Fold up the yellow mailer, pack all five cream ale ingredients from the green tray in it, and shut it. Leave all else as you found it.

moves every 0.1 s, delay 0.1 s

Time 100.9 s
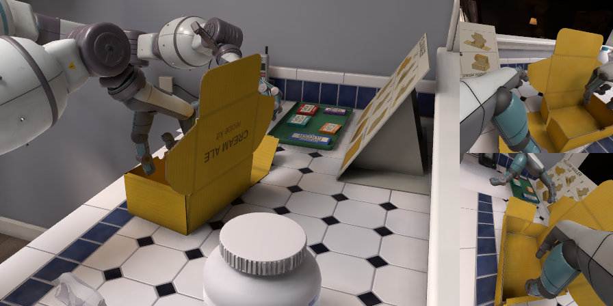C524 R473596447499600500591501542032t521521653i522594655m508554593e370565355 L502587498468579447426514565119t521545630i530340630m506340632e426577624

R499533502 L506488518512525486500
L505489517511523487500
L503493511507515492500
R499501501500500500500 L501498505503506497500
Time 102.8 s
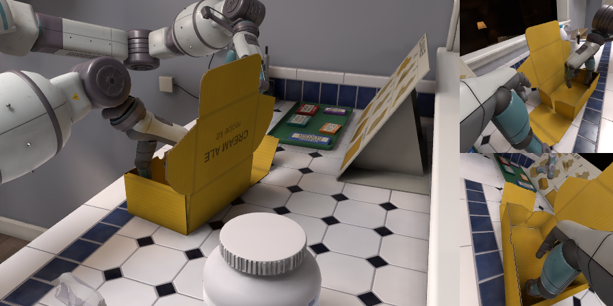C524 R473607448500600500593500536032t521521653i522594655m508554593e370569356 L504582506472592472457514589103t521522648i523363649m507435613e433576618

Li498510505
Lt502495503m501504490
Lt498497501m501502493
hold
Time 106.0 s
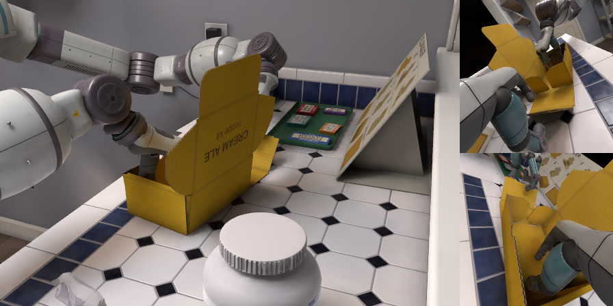C524 R474613448502600501593497536021t521529653i522587655m509554593e368573356 L514606505495594466514534593033t524478637i524406639m509445593e435591605

R495516498498500503500
L501500499
Ri500499500
Rt500491501
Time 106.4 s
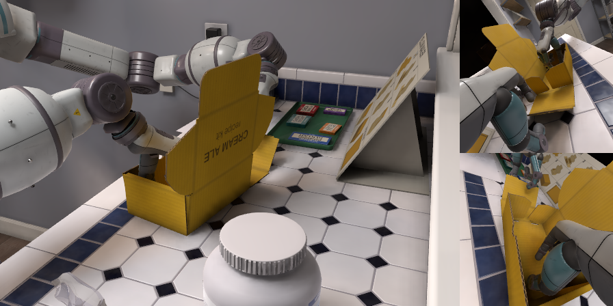C524 R473613447501600500593499536019t521532653i522588654m509554593e369573356 L514606505495594466514534593033t524478637i524406639m509445593e435591605

Rt501490501i500498500
hold
R498515499t501489502i500497501
L502501500
L503501500
Rt501490502
Rt501490501
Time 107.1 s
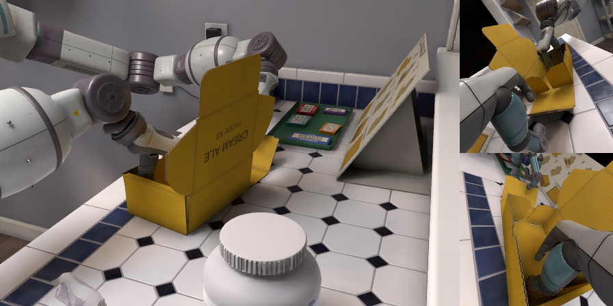C524 R473613447501600500593499536020t521530653i522587655m509554593e368573356 L515606505495594466515534593033t524478637i524406639m509445593e435591605

Ri500498499
Lt500499499i500501499
Rt502490501 Lt501496496i501504496
Ri501497500 Lt501495497i501505497
Li501504498
Li501504500
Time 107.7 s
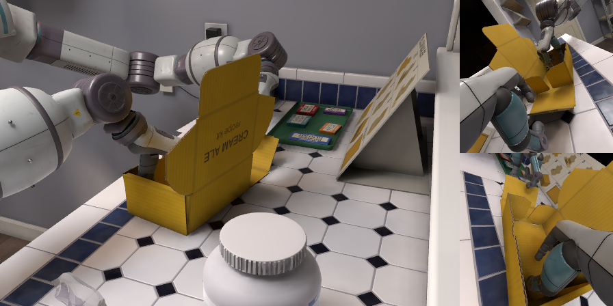C524 R473613447501600500593499536021t521529653i522587655m509554593e369573356 L515606505495594466514534593026t524474634i525410635m509445593e435591605

Lt500499500i501505500
Lt500498499i501505500
Lt500495500i500505500
Li500505500
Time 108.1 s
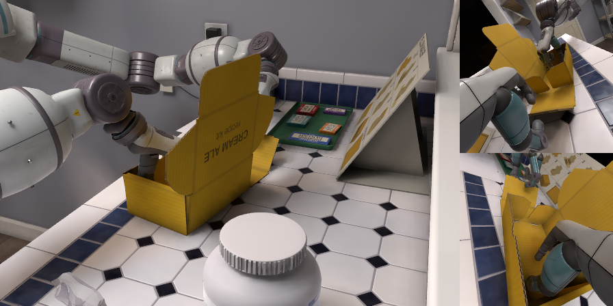C524 R473613447501600500593499536021t521529653i522587655m509554593e369573356 L515606505495594466515534593021t524472633i526416635m509445593e435591605

Ri500497500 Lt500496500i500505500
Rt501491502 Lt500497500i501505500
Lt500497500i501505500
Rt502491502i500497499 Lt500497500i501505500
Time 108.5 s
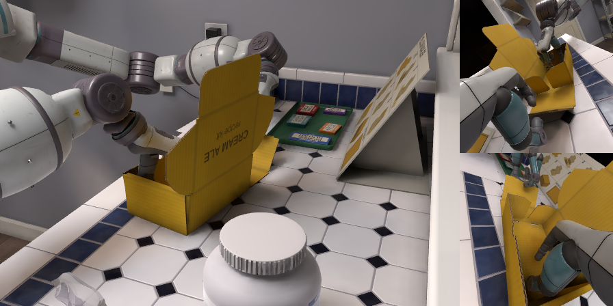C524 R473613447501600500593499536021t521529653i522587655m509554593e369573356 L515606505495594466515534593012t525466634i527423635m509445593e435591605

Lt499496500i500505500
Lt499496499i500505500
Ri500497500 Lt500496499i501505500
Lt500496500i500505500
